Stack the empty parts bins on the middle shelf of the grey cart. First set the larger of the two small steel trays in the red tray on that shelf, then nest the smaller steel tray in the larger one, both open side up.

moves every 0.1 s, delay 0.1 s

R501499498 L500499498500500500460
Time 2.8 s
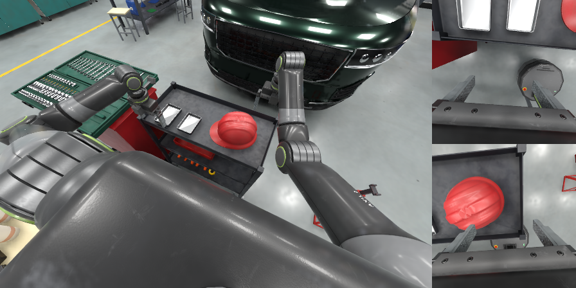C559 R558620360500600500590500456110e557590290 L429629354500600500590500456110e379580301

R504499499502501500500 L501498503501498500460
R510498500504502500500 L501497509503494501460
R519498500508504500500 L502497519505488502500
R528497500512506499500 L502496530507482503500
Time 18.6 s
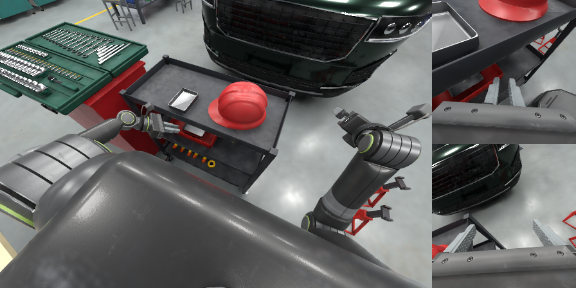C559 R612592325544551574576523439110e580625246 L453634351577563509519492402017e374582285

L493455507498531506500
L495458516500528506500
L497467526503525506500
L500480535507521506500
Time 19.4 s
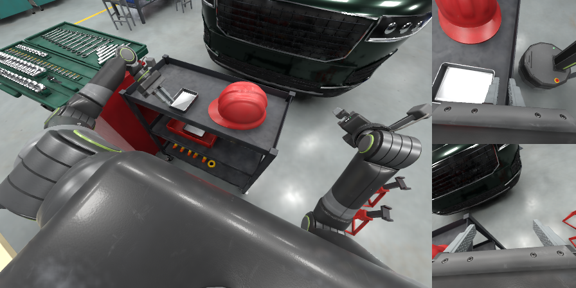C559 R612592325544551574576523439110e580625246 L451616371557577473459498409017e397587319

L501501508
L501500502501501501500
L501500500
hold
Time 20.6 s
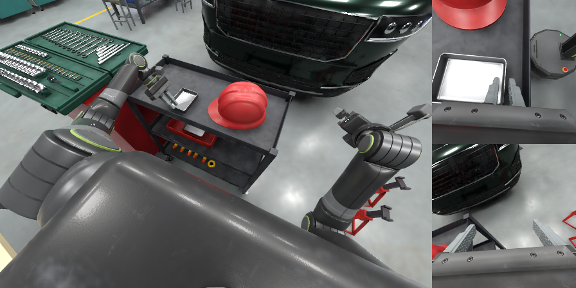C559 R612592325544551574576523439110e580625246 L451629375554580474457500410017e401594319

hold
hold
L501498499500500500483
hold
hold
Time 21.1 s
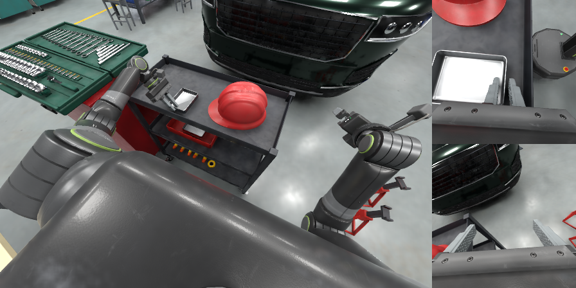C559 R612592325544551574576523439110e580625246 L451630375554580474457500410017e402594319

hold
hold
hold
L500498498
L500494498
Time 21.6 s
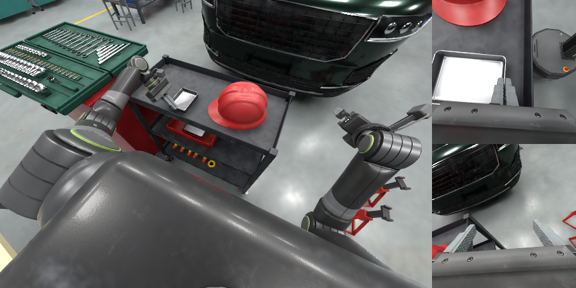C559 R612592325544551574576523439110e580625246 L451630375554580474457500410002e402594319

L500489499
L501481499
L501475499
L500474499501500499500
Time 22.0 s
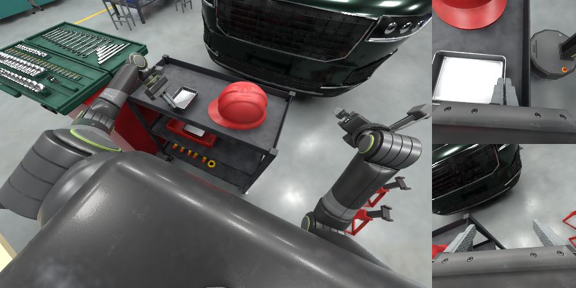C559 R612592325544551574576523439110e580625246 L451623375554580474457500410005e400591320

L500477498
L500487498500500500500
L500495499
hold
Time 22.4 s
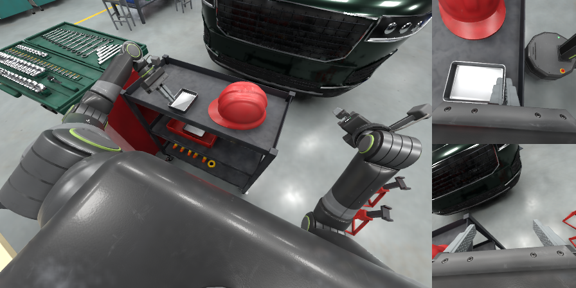C559 R612592325544551574576523439110e580625246 L451617375554580475457501410005e398588321

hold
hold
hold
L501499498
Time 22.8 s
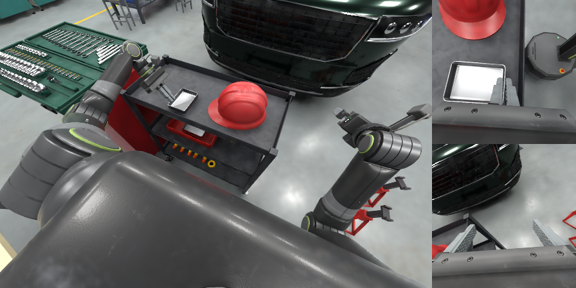C559 R612592325544551574576523439110e580625246 L451617375554580475457501410000e398588321

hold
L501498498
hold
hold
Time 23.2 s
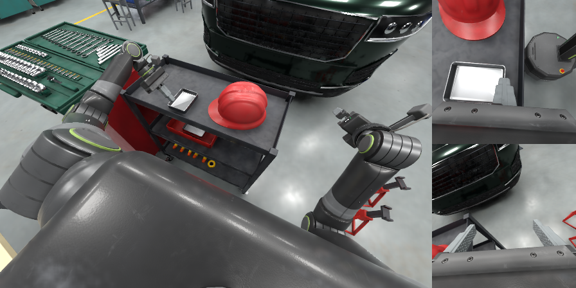C559 R612592325544551574576523439110e580625246 L451616375554580475457501410000e398588321

hold
L500507498500500500517
L500515497500499500500
L500520497
L500521498
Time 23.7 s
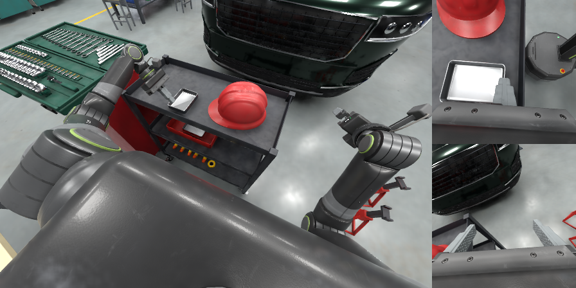C559 R612592325544551574576523439110e580625246 L451621374555580475458500409000e399591319

L500519498
L500516498
L500514499
L499514498498499501492
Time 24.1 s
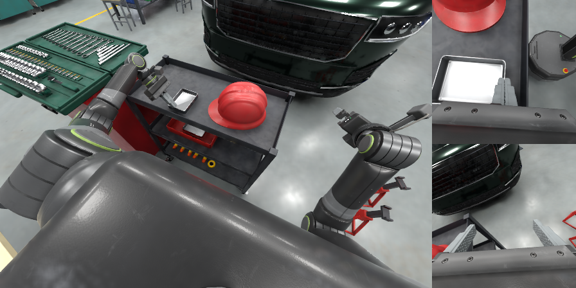C559 R612592325544551574576523439110e579626247 L451626375555580476458502409015e400593320

L500513500499499501500
L500513501
hold
hold
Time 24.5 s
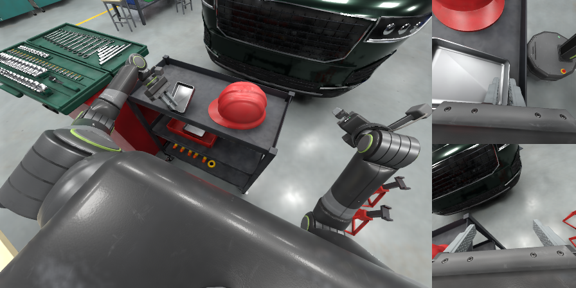C559 R612592326544551574576523439110e580626247 L451627375555579474458499409008e401594321

hold
hold
L500505497
L500501497
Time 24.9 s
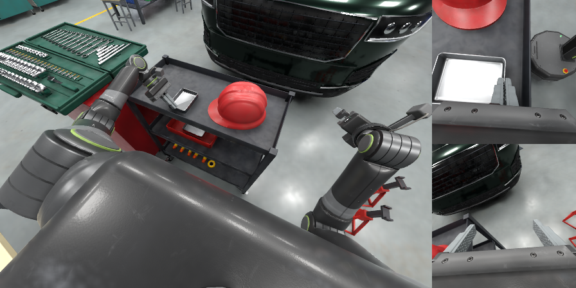C559 R612592325544551574576523439110e580625246 L451628375556579475458501409002e401594319

L500496497
L500485497
L500475498
L500472498
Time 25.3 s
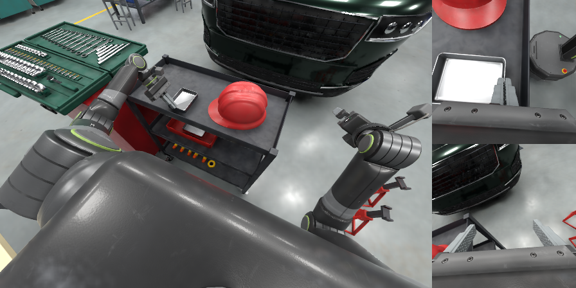C559 R612592325544551574576523439110e580625246 L451624374555580474458499409002e399591319

L500475498
L500485499
hold
hold
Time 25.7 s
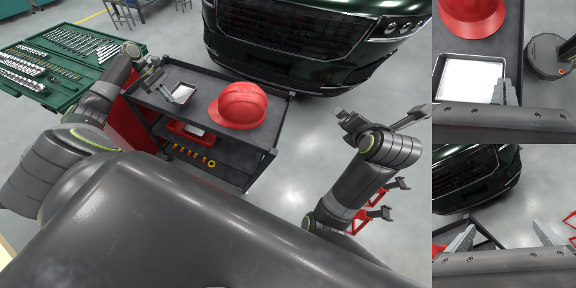C559 R612592325544551574576523439110e580625246 L451616374554580474458500409002e397588320

hold
L501498499
L500497496501502499500
L498496490501505499500
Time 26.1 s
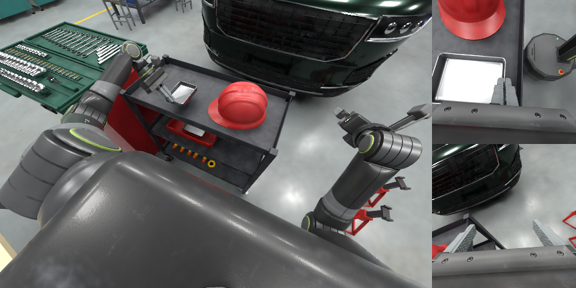C559 R612592325544551574576523439110e580625245 L451616373554580474456500410002e397587320

L495494479501509498500
L492491467502515497500
L489490455502521496500
L487490444502527495500
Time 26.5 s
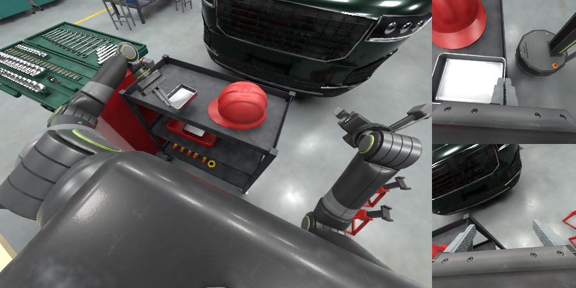C559 R612592325544551574576523439110e580625246 L447613357550578462434505425002e390584315

L485493437501529495500
L484498435499529495500
L485505438497525495500
L488513445496516497500
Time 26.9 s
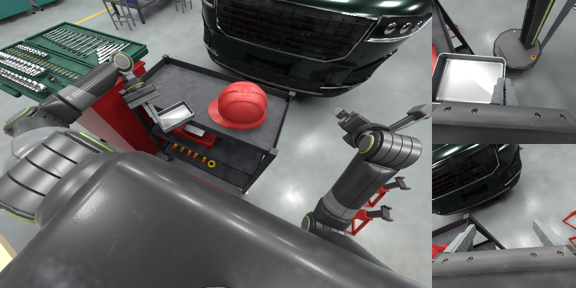C559 R612592325544551574576523439110e580625246 L441613334537575445412509453002e379576304

L492523456495504501500
L497533468494490506500
L503540481493479508500
L508542494495472507500
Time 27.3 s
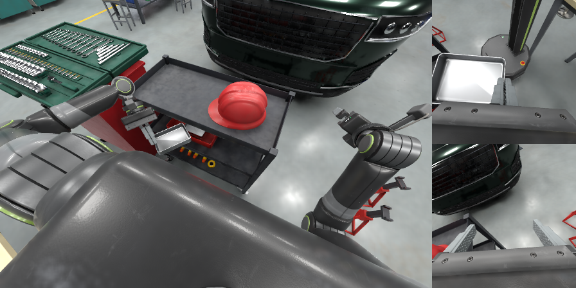C559 R612592325544551574576523439110e580625246 L441630319541572444421497438002e375580293

L512541507498469506500
L517539518501468504500
L520536526503468502500
L521533532505467500500
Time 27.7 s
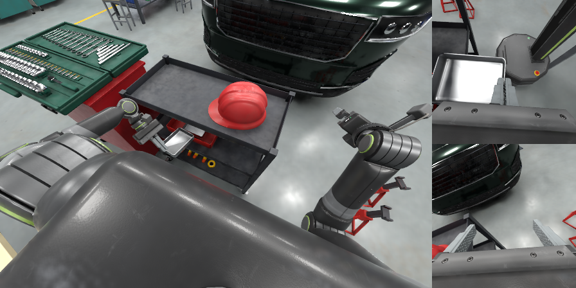C559 R612592325544551574576523439110e580625246 L448647328559575469460494409002e378592284

L522531535505467499500
L522529537505467497500
L522527540506468496500
L521526542506468496500
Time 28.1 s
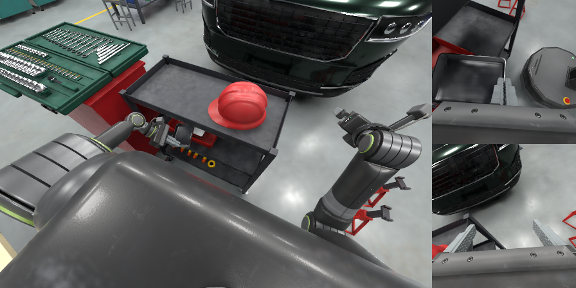C559 R612592325544551574576523439110e580625246 L456659343568573502502500400002e387605278

L522525544506467495500
L523523547506468494500
L524521550507468493500
L525520554507468493500
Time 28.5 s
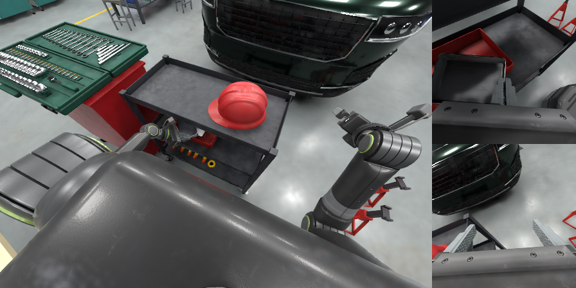C559 R612592325544551574576523439110e580625246 L466670364564566540549505413002e403620275

L525520555507469494500
L525520554507471495500
L523522546503476497500
L520526537498481500500
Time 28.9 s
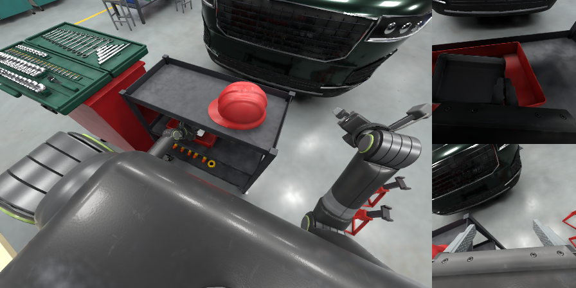C559 R612592325544551574576523439110e580625246 L477682388543558569583504444002e427629282

L515526528492485502500
L510522519487490505500
L505517511489494505500
L502512504494497503500
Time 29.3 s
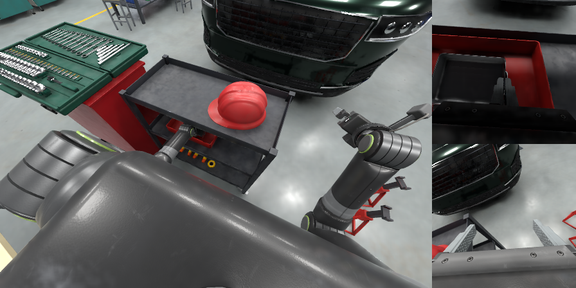C559 R612592325544551574576523439110e579625246 L481692395532570565590501456002e440629295

L500507500
hold
hold
hold
hold
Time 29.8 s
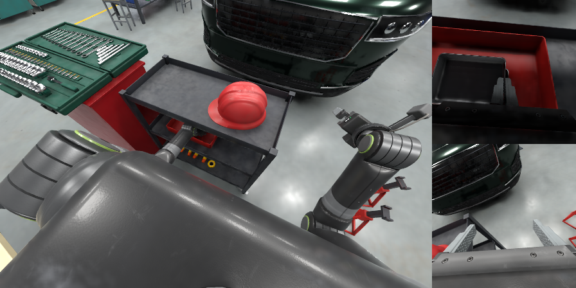C559 R612592325544551574576523439110e579625246 L481694396530571563590500456002e441628296

hold
L499498501
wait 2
L500499499
hold
L500499498500500501500
L498498493498501503500
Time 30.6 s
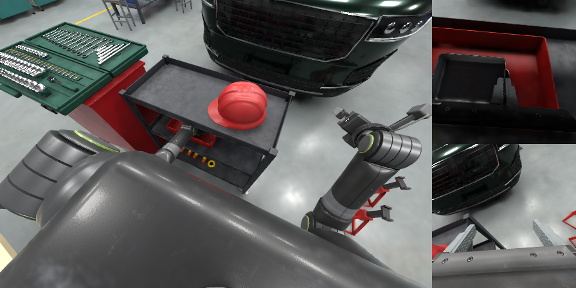C559 R612592325544551574576523439110e580625246 L481694396530571563590501456002e441628296

L496497489496501504500
L497496492
L499497497499500501500
hold
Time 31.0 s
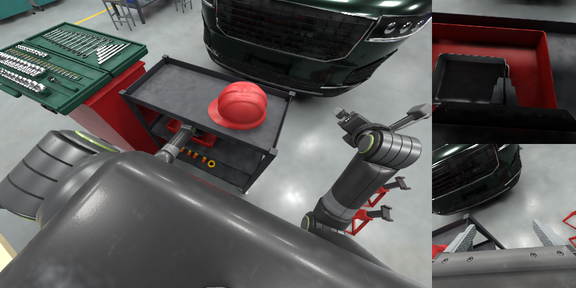C559 R612592325544551574576523439110e580625246 L479693393528575560590502456002e440629295

hold
hold
L500501500501500500500
L500503500
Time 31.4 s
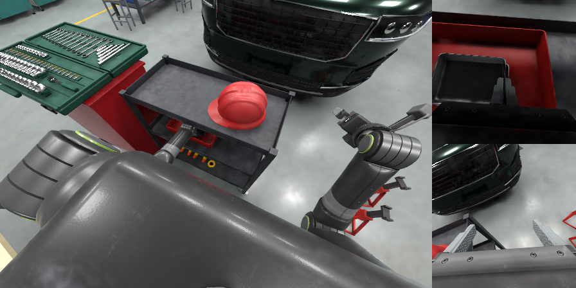C559 R612592325544551574576523439110e580625246 L479694393528575560590502456002e440629295

L500504500
L499503500
L497502500
L495501499
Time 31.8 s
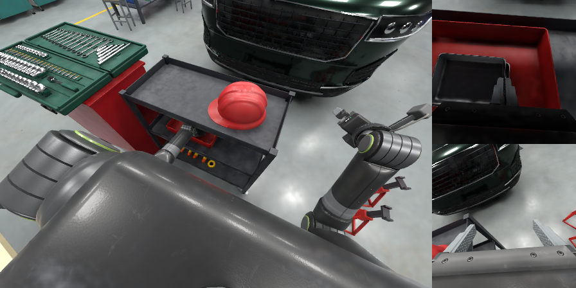C559 R612592325544551574576523439110e580625246 L479696393528575560590502456002e441628296

L496501499498500501500
L497503500496500502500
L499504501496500503500
L500505500
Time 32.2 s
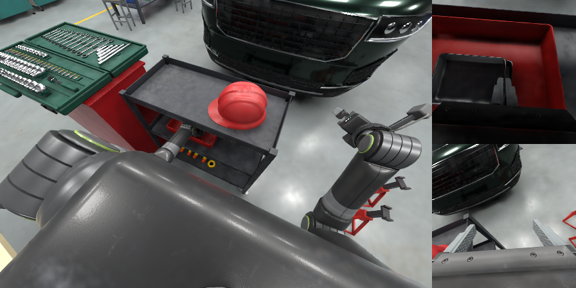C559 R612592325544551574576523439110e580625246 L477698394526579556590502455002e441627298

L501504500499500501500
L501503499
L500503499
L500504499
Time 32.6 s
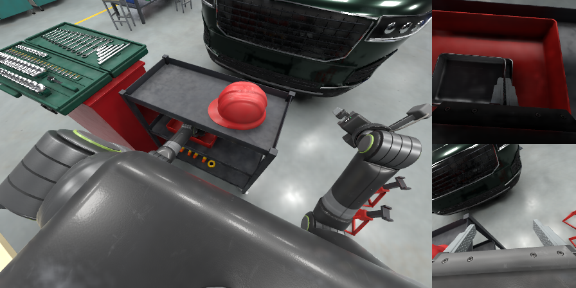C559 R612592325544551574576523439110e580625246 L478700394526579555589502455002e443627299

L500504499
L500503499
L499502499
hold
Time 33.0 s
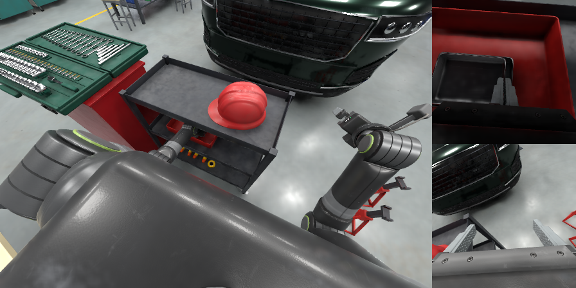C559 R612592325544551574576523439110e579625246 L478701394526579555589502455002e443627301

hold
L500499500
hold
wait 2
L500498499
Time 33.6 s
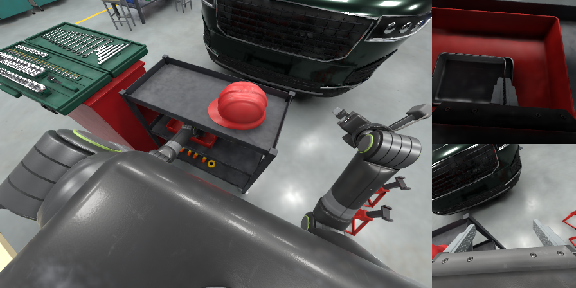C559 R612592325544551574576523439110e580625246 L478701394526579555590502455002e443627300

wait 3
L500499500500500500514
L500499500500500500506
hold
hold
